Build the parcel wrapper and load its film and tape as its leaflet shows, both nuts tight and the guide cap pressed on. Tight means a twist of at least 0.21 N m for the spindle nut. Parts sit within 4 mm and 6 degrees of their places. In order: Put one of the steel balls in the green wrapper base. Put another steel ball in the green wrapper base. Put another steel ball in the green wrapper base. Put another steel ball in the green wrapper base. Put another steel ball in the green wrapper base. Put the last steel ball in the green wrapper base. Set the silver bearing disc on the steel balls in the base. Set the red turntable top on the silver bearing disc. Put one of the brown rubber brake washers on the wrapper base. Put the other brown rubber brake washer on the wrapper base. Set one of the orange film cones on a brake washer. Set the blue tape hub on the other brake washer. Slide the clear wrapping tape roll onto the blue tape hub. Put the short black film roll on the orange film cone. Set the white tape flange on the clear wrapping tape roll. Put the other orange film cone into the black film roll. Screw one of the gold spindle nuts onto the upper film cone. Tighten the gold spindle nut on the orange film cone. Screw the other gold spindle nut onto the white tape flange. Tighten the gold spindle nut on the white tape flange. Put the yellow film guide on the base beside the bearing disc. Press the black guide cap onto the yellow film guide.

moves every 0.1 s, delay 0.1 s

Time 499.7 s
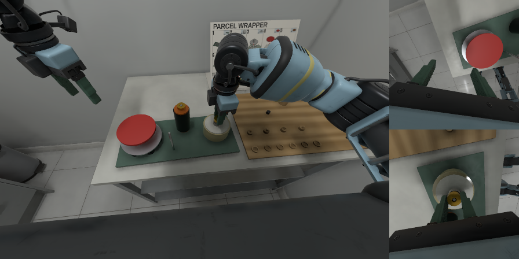C554 R525589323501600500501500400027e595551299 L428560319500600500592500460076e379525263 E495554

R500500500500540500500
R500500500500540500500
R500500500500540500500
R500500500500540500500
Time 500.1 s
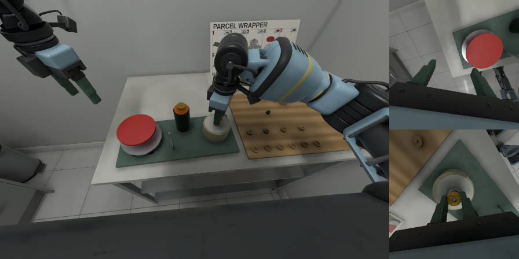C554 R525589323501600499445500417027e595553299 L428560319500600500592500460076e379525263 E495554

R500500500500540500500
R500500500500540500500
R500500500500540500500
R500500500500540500500
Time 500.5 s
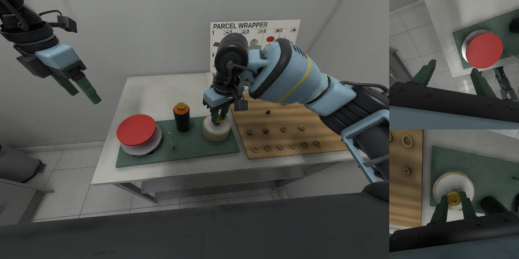C554 R525589323500600499407500462027e595554299 L428560319500600500592500460076e379525263 E495554

R500500500500540500500
R500500500500540500500
R500500500500539500500
R500500500500539500500
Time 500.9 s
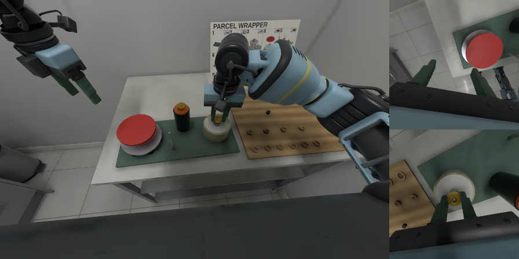C554 R524589323500600499402500521027e594556298 L428560319500600500592500460076e379525263 E495554

R500500500500540500500
R500500500500540499500
R500500500500540499500
R500500500500540500500
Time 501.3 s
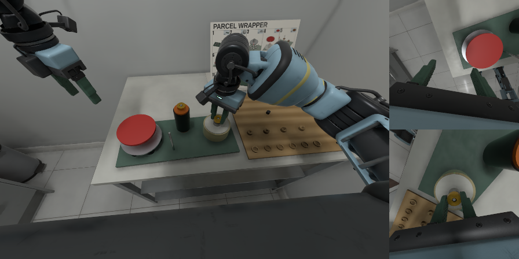C554 R524589323499600499431500572027e594557298 L428560319500600500592500460076e379525263 E495554

R500500500500540500500
R500500500500531500500
R500500500500515500500
hold
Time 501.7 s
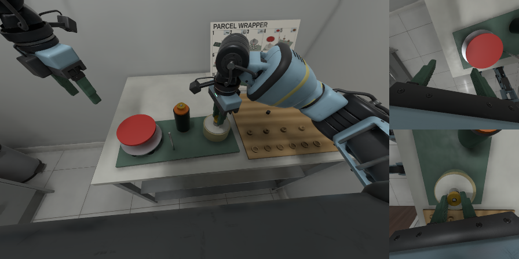C554 R524589323499600500474500597027e593559298 L428560319500600500592500460076e379525263 E495554

hold
R500500500500500500515
hold
hold
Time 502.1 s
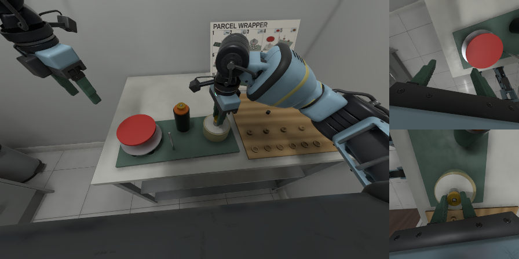C554 R524589323499600500475500597035e593559298 L428560319500600500592500460076e379525263 E495554

hold
hold
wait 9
R500500500500493500500
R500500500500481500500
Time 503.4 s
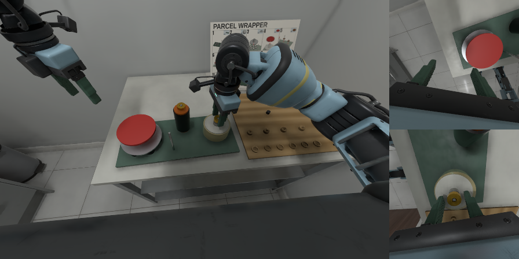C554 R524589323499600500471500596042e593559298 L428560319500600500592500460076e379525263 E495554

R500500500500472500500
R501500500500469500500
R501500500500469500500
R500500500500469500500
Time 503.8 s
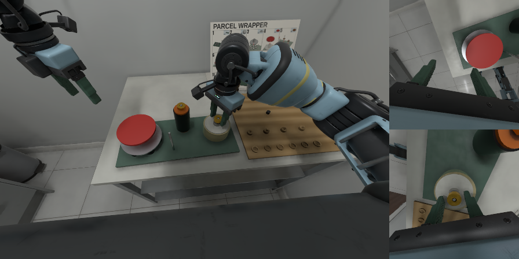C554 R524589323499600499433500574042e594557298 L428560319500600500592500460076e379525263 E495554

R500500500500469500500
R500500500500469500500
R501500500500470500500
R501500500500470500500
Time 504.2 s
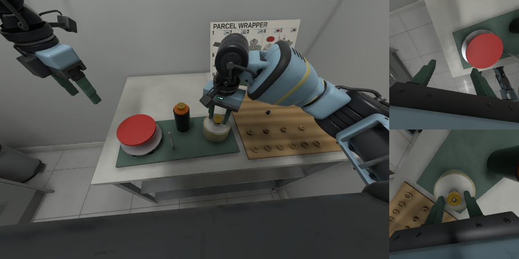C554 R524589323500600499407500536042e594556298 L428560319500600500592500460076e379525263 E495554

R500500500500469500500
R500500501500469500500
R500500500499469500500
R500500500499469500500
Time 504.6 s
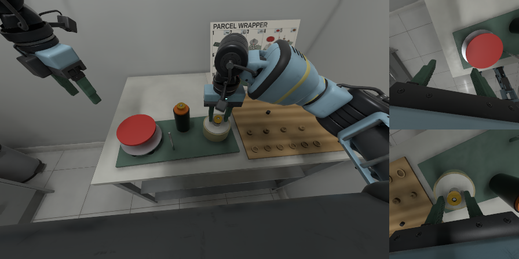C554 R525589323501600498400500491042e594555299 L428560319500600500592500460076e379525263 E495554

R500500500500469501500
R500500500500469501500
R500500500500469500500
R500500500500470500500
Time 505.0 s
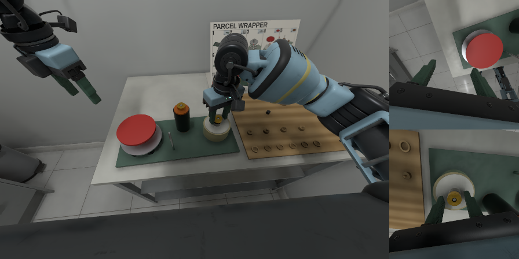C554 R525589323501600498415500447042e594554299 L428560319500600500592500460076e379526263 E495554

R500500500500470500500
R500500500500469500500
R500500500500469500500
R500500500500469500500
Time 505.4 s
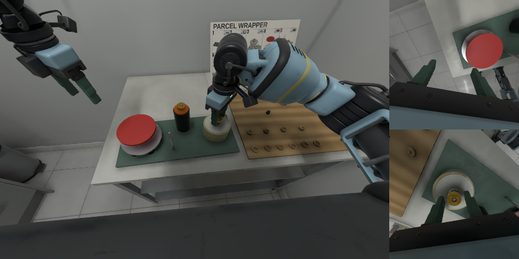C554 R524589323501600499448500415042e594553299 L428560319500600500592500460076e379525263 E495554

R500500500500469500500
R500500500500469500500
R500500500500469500500
R500500500500469501500
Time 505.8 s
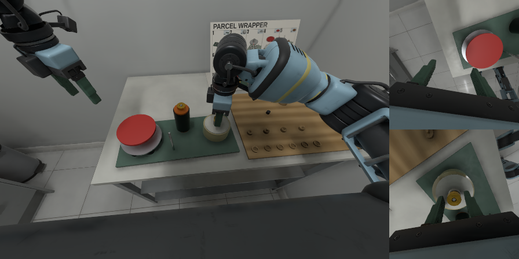C554 R524589323502600500492500400042e594552299 L428560319500600500592500460076e379525263 E495554

R500499500499470501500
R500499500499477500500
R500500500500488500500
hold
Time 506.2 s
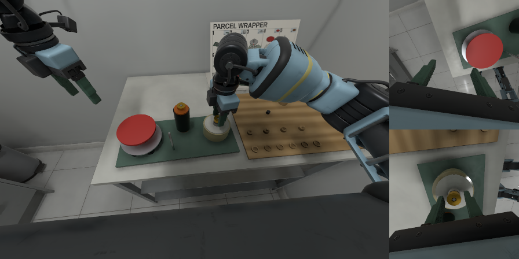C554 R524589323501600499525499403042e595552299 L428560319500600500592500460076e379525263 E495554

hold
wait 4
R500500500500500500493
hold
hold
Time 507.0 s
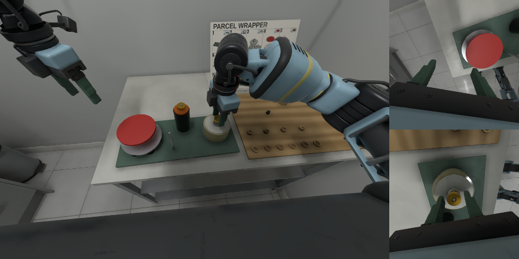C554 R525589323501600500525499403035e595552299 L428560319500600500592500460076e379525263 E495554

R499500500500500500493
hold
R500500500500500500493
hold
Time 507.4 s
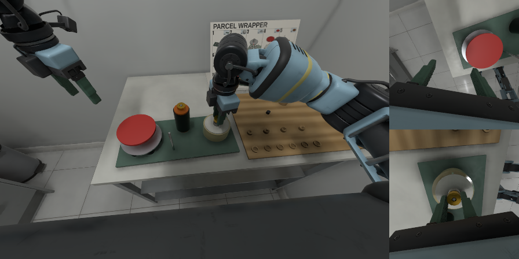C554 R524589323501600500525499403027e595552299 L428560319500600500592500460076e379525263 E495554

R501500500500500500493
R500500500500500500504
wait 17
R501500500500509500500
R501500500500525499500
R501500500500536499500
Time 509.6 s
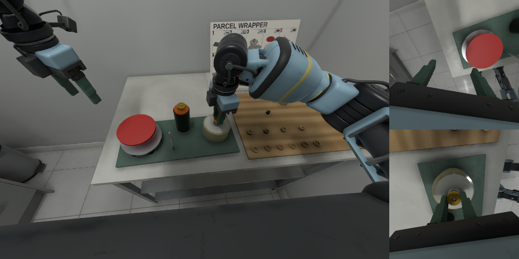C554 R524589323501600499515499401027e595552299 L428560319500600500592500460076e379525263 E495554

R500500500500540500500
R500500500500540500500
R500500500500540500500
R500500500500540499500
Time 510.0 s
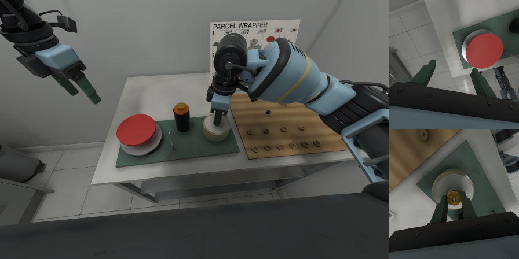C554 R524589323501600499458499409027e594553299 L428560319500600500592500460076e379525263 E495554

R500500500500540499500
R500500500500540500500
R501500500500540500500
R501500500500540500500
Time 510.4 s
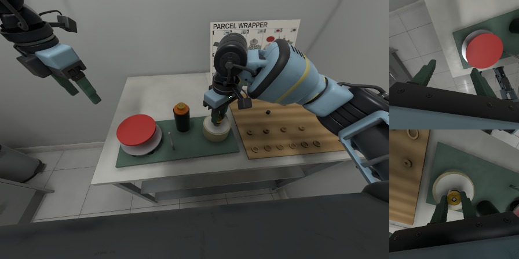C554 R524589323500600498414499449027e594555299 L428560319500600500592500460076e379525263 E495554

R500500500500540500500
R500500500500540499500
R500500500500539499500
R500500500500539499500
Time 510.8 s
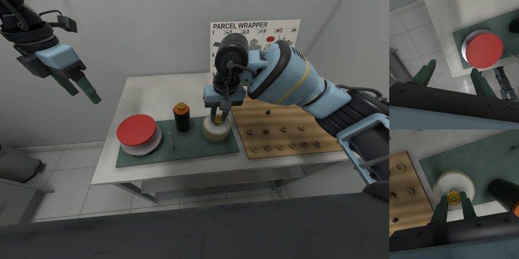C554 R524589323500600498400500506027e594557298 L428560319500600500592500460076e379526263 E495554

R501500500500540499500
R500500500500540499500
R500500500500540499500
R500500500500540499500
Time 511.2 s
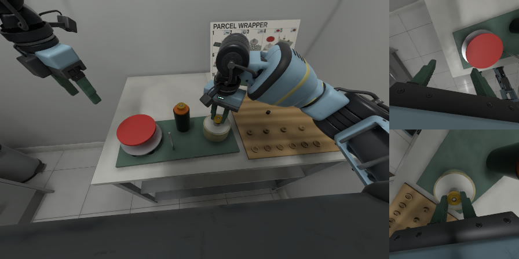C554 R525589323499600499421500561027e594559298 L428560319500600500592500460076e379526263 E495554

R500500500500540499500
R500500500500540500500
R500500500500531500500
R500500500500515500500
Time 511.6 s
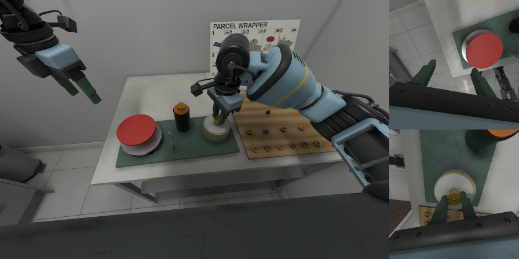C554 R525589323499600500468500595027e593560298 L428560319500600500592500460076e379525263 E495554

hold
hold
R500500500500500500515
hold
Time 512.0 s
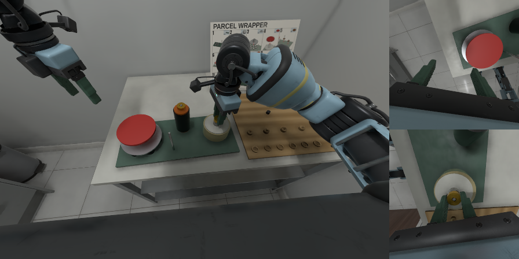C554 R525589323499600500475500597030e593561298 L428560319500600500592500460076e379526263 E495554

hold
hold
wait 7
R500500500500493500500
R500500500500481500500
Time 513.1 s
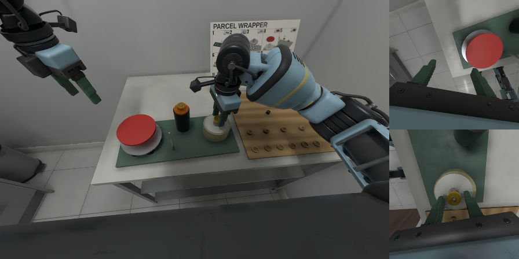C554 R525589323499600500474500597042e593560298 L428560319500600500592500460076e379525263 E495554

R500500500500472500500
R500500500500469500500
R500500500500469500500
R500500499500469500500
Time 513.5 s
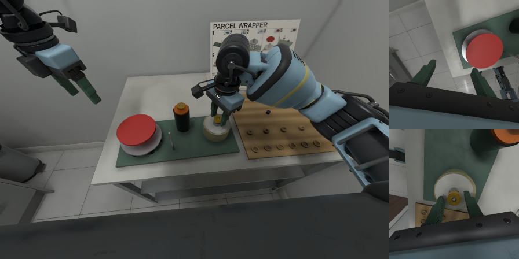C554 R525589323499600499438500578042e593559298 L428560319500600500592500460076e379525263 E495554

R500500499500469500500
R500500500500469500500
R500500501500470500500
R500500500500470500500
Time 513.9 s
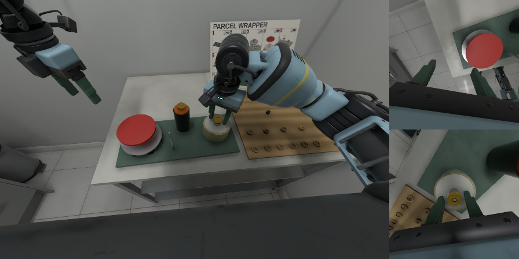C554 R525589323500600499409500542042e594558298 L428560319500600500592500460076e379525263 E495554

R500500500500469500500
R500500500500469500500
R500500500499469500500
R500500500499469500500
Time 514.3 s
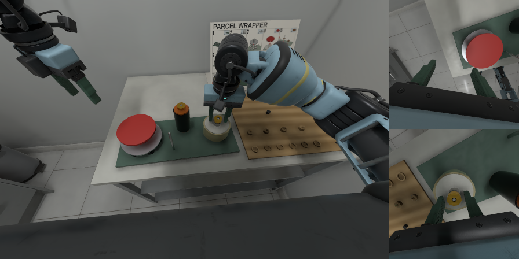C554 R524589323500600499400500497042e594556299 L428560319500600500592500460076e379525263 E495554

R500500500500469501500
R500500500500469501500
R500500500500469500500
R500500500500470500500
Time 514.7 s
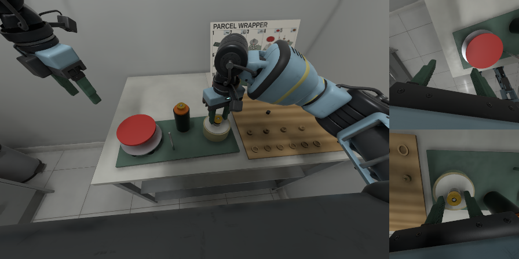C554 R524589323500600498412499452042e594555299 L428560319500600500592500460076e379526263 E495554

R500500500500470500500
R500500500500469500500
R500500500500469500500
R500500500500469500500
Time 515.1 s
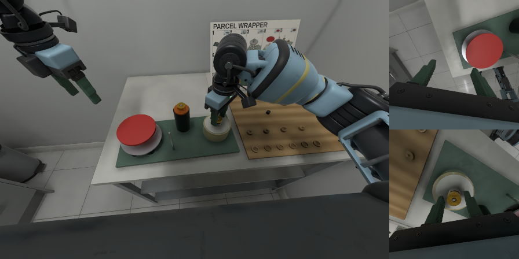C554 R524589323501600499443500418042e594554299 L428560319500600500592500460076e379525263 E495554

R500500501500469500500
R500500501500469500500
R501500500500469500500
R501500500500470501500
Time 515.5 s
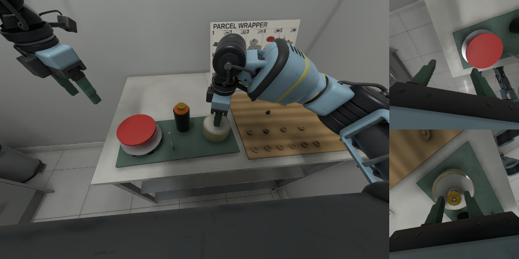C554 R524589323502600499486500401042e594553299 L428560319500600500592500460076e379525263 E495554

R500500500500470501500
R500500500500476500500
R500500500500488500500
hold
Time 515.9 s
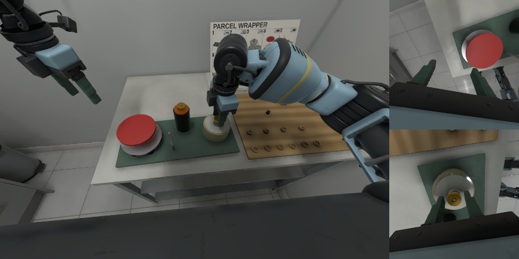C554 R525589324502600500524500403042e595552299 L428560319500600500592500460076e379525263 E495554

hold
hold
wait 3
R500500499500500500493
hold
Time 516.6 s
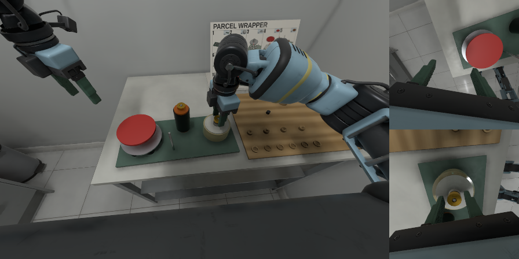C554 R525589323501600500525500403040e595552299 L428560319500600500592500460076e379525263 E495554

R500500500500500500493
hold
R500500500499500499493
hold
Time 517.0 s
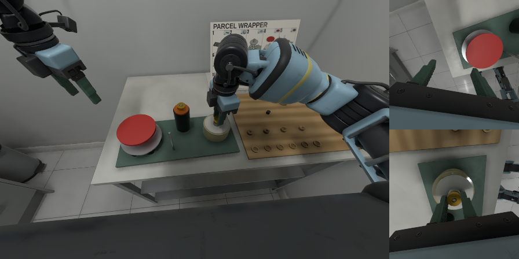C554 R525589323501600500525500403028e595552299 L428560319500600500592500460076e379525263 E495554

R500500500500500500500
hold
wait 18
R500500500500509500500
R500500500500525500500
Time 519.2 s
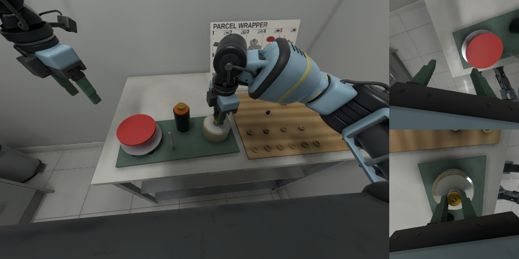C554 R525589323502600500520499402027e594552299 L428560319500600500592500460076e379525263 E495554

R500500500500536500500
R500500500501539500500
R500500500501540500500
R500500500500540500500
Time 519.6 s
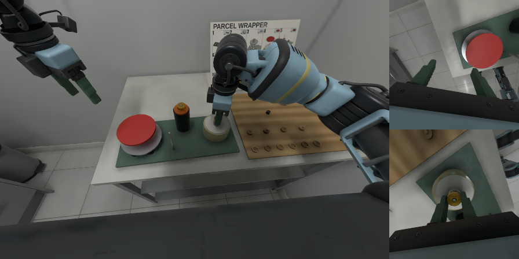C554 R525590323501600499464499407027e594554299 L428560319500600500592500460076e379525263 E495554

R500500500500540500500
R500500500501540500500
R500500500501540499500
R500500500500540499500
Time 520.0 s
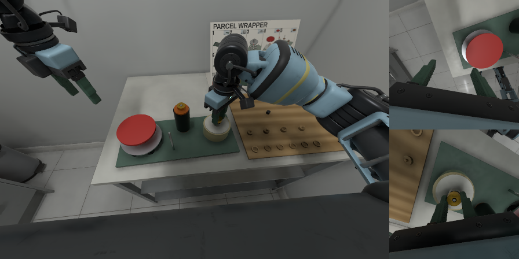C554 R525590323501600499418500443027e594556299 L428560319500600500592500460076e379525263 E495554

R500500500500540500500
R500500500500540500500
R500500500500540499500
R500500500500539499500
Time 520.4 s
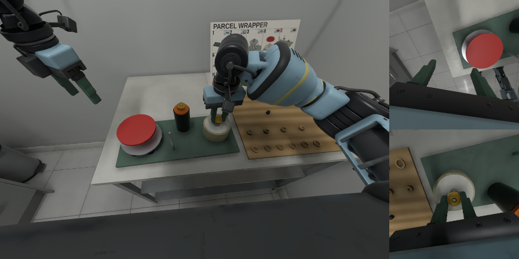C554 R524590323500600498400500499027e594557298 L428560319500600500592500460076e379525263 E495554

R500500500500539499500
R500500500500540499500
R500500500500540499500
R500500500500540499500
